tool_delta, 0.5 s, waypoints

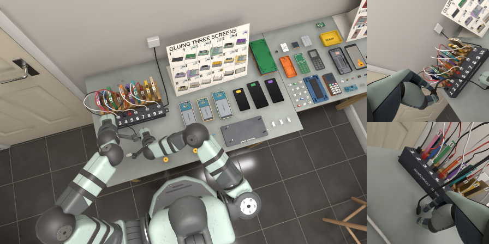R -175 1229 251, -10 100 0, -33 -3 94, 7, tips 13 25 105, 13 54 105, 6 36 62, -8 34 55. L -259 940 234, -14 99 -4, 27 0 -96, 5, tips 13 -27 105, 13 -50 106, 6 -38 53, -8 -36 47. Base. Camera 1253, 2 96 26, 100 -2 0

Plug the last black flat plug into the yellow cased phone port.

R502502501500500502501t500500500i500500500m500500500r500500500 L500500500500500500495t500489497i502512496m500500500r500500500 B500500500
